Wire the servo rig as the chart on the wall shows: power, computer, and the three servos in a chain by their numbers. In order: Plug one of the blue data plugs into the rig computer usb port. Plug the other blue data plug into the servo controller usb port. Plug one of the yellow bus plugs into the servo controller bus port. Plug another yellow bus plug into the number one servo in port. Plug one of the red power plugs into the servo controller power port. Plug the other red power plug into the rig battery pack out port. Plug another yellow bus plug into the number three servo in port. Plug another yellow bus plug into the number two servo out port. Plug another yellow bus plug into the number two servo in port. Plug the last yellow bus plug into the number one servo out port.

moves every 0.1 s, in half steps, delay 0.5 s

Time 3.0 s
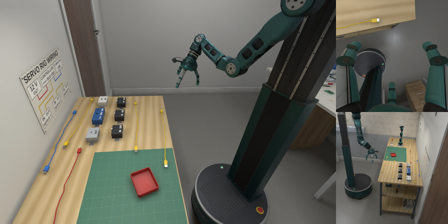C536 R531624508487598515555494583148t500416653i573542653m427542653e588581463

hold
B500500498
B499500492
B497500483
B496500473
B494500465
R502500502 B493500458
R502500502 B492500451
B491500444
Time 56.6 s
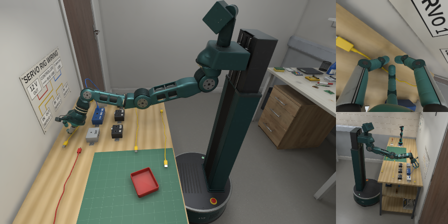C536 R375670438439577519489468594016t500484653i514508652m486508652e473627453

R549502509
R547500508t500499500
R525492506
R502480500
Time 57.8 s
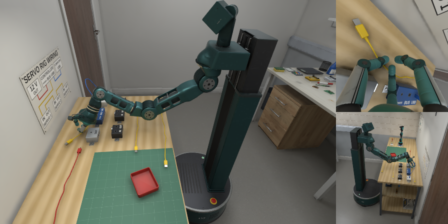C536 R388667439439577519489468594016t500483653i514508652m486508652e481645454

R491478493471506506500
R491476489463508505500
R490476485457510504500
R489480480453510502500
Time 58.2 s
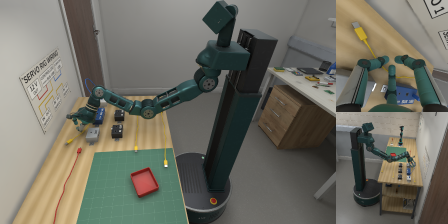C536 R387665439439577519489468594016t500483653i514508652m486508652e480643454

R489484478452512497500
R491492477452512493500
R493498475453512492500
R493504477451514487500
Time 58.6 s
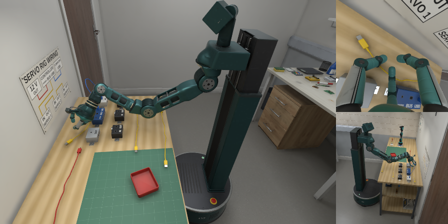C536 R386661437436577506494488599028t500478653i519511652m481511652e480644457

R493508477452512481500
R493512477455512478500
R493518477457512474500
R495524479459510474500
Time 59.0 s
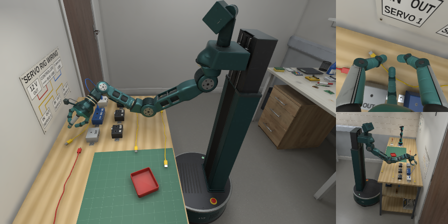C536 R383658432437576484503523597029t500477653i520511652m480511652e480645461

R496526485463510477500
R497526490469510478500
R499522492476506481500
R499516494482504487500
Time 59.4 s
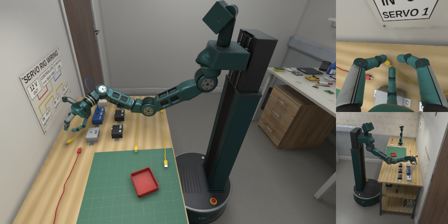C536 R382659426444574463518554583029t500477653i520511652m480511652e480645463

R498508498491504493500
R500502500498502498500
hold
hold
